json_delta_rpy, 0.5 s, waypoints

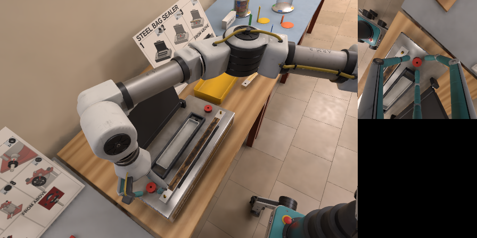R 557 203 957, 0 0 -100, 100 5 0, 48, tips 0 -30 200, 26 15 199, -26 15 200. Base. Camera 322 304 1532, 38 -48 -79, -87 -47 -13

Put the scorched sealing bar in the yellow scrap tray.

{"arm": {"position": {"x": -15.1, "y": -33.9, "z": 46.4}, "rotation": {"roll": 8.4, "pitch": -1.4, "yaw": -43.7}, "thumb": {"thumb_x": 0.0, "thumb_y": -0.1, "thumb_z": 0.0}, "index": {"index_x": 0.2, "index_y": 0.0, "index_z": 0.0}, "middle": {"middle_x": -0.2, "middle_y": 0.0, "middle_z": 0.0}}, "base": {"forward": 0.0, "left": 0.6, "turn_left": 0.0}}
